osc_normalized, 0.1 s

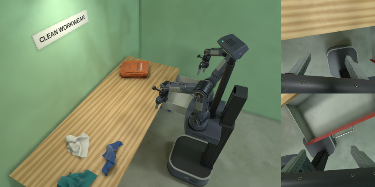R 163 -435 1073, 9 16 -98, -37 -91 -18, 104. L 389 180 1091, 17 -5 -98, -26 -97 0, 80. Base. Camera 96 1198 2184, 31 -67 -68, -91 -41 -1

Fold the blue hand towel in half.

[0.025, 0.032, 0.069, -0.054, 0.022, 0.067, -0.95, 0.000, 0.000, 0.000, 0.000, 0.000, 0.000, -0.46, 0.000, 0.000, 0.000]
